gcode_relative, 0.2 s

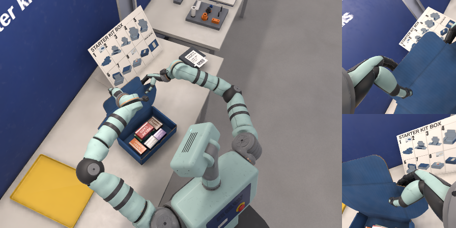R 651 -104 1002, -12 85 -51, 97 -1 -24, 29, tips 13 17 105, 18 59 105, 4 59 106. L 631 44 1080, 27 0 -96, -96 0 -27, 58, tips 13 -4 104, 18 -74 105, 3 -74 105. Base. Camera -58 319 2137, 39 -33 -86, -64 -77 0

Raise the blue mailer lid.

T1 G91 G1 X0.0 Y0.0 Z0.0 A0.0 B0.0 C0.0 S19.9
T1 M100 (thumb) 0.1 3.1 0.0
T1 M100 (index) 0.0 -2.9 0.0
T1 M100 (middle) 0.0 -3.1 0.0
T2 G91 G1 X-11.3 Y-1.2 Z-3.4 A0.0 B0.0 C0.0 S57.4
